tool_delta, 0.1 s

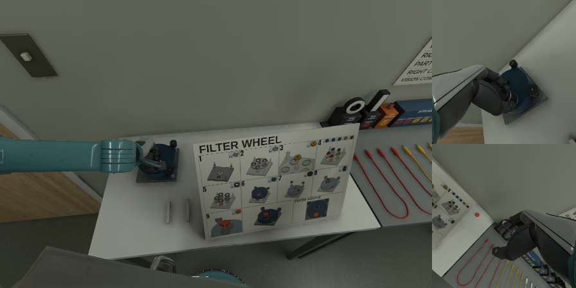R 507 278 260, 0 100 0, -21 0 98, 34, tips 15 22 125, 24 72 125, 6 71 125. L -207 541 340, -1 100 -1, 10 -1 -100, 27, tips 16 -26 124, 24 -68 125, 6 -68 125. Base. Head 10 52. Camera 621, 0 79 61, 100 0 0

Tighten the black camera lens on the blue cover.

R500500500500500500500t500500500i500500500m500500500 L499499500501500554485t499488497i499505499m500505498 B500500500
